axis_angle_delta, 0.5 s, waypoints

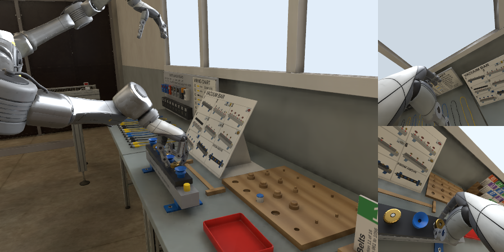R 475 -524 97, -1 -1 -100, 83 -56 0, 11, tips 16 32 134, 17 70 135, 7 48 68, -11 46 60. L 673 -30 506, 0 0 -100, -100 0 0, 104, tips 9 10 133, 25 -112 135, 6 -113 135, -11 -113 131. Camera 86 -1242 415, 51 82 -24, 84 -54 -5

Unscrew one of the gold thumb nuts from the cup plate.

right position: 0.1 0.1 0.0; rotation: 0.01 -0.01 1.00 48.0; gripper: 0.0; thumb: -0.1 0.8 -0.2; index: 0.2 -0.9 -0.2; middle: 0.0 0.0 0.0; ring: -0.1 0.0 -0.1
left position: 0.0 0.0 0.0
